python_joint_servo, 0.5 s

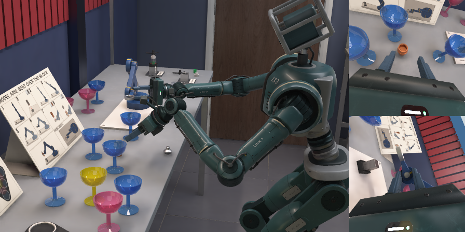R joints 58 38 -61 81 -128 0 -74, 694 -128 131, 81 58 6, -2 -8 100, 29. L joints 45 36 -30 105 -146 76 27, 614 225 86, 77 -13 -62, -16 -99 1, 60. Torso joints 279. Base. Camera 156 1937 798, 17 -93 -34, -98 -18 2
right.servo_j([1.019, 0.672, -1.069, 1.413, -2.227, -0.001, -1.297])
right.gripper.move(0.029)
left.servo_j([0.787, 0.636, -0.530, 1.824, -2.544, 1.326, 0.471])
left.gripper.move(0.060)
torso.move(0.279)
base.move(0.000, 0.000, 0.000)

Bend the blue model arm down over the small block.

right.servo_j([0.997, 0.669, -1.071, 1.397, -2.209, -0.057, -1.280])
right.gripper.move(0.000)
left.servo_j([0.788, 0.635, -0.531, 1.822, -2.544, 1.326, 0.471])
